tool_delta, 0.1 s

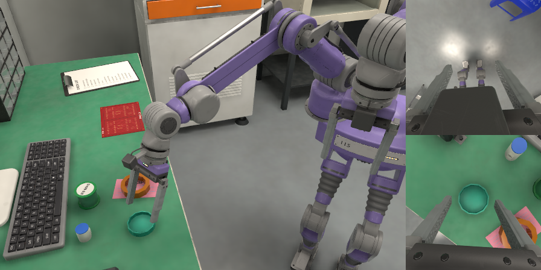R -160 655 543, -25 92 -31, -76 1 65, 80. L 278 437 478, 0 100 0, -87 0 49, 80. Camera 715, -1 62 79, 100 1 0

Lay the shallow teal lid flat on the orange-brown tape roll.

R497502525500501499500 L500500500
